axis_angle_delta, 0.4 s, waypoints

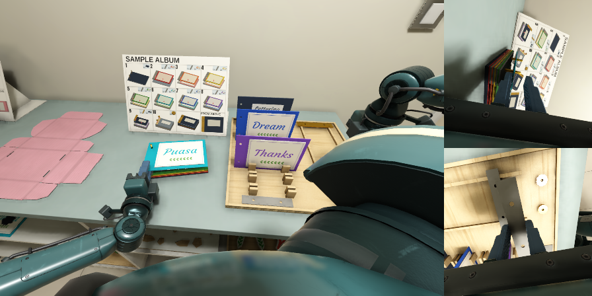R 157 -527 127, 0 0 -100, -81 59 0, 27. L 526 -69 51, 88 -47 -9, 6 -8 99, 21. Base. Head -36 44. Camera 96 -48 487, 58 -42 -69, -59 -81 0

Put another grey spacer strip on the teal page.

right position: 5.3 5.4 6.1; rotation: -0.01 0.02 1.00 14.0; gripper: 1.7
left position: -1.3 0.7 0.1; rotation: -0.86 -0.07 0.50 0.2
base: 0.0 0.0 0.0
